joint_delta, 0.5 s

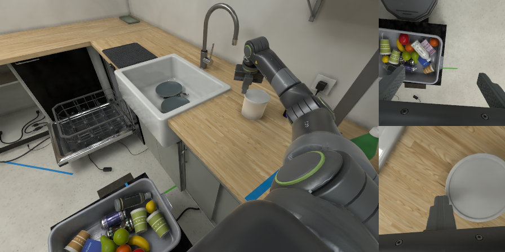R joints 30 65 69 -130 98 37, 520 -657 132, 15 -19 -97, -78 -63 0, 0. L joints -2 145 139 -49 50 -146, 311 319 260, 0 0 -100, 0 100 0, 110. Torso joints 771. Camera 120 -51 575, 57 -43 -70, -60 -80 0

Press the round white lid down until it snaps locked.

R437588502598467482500 L498500499500500499500
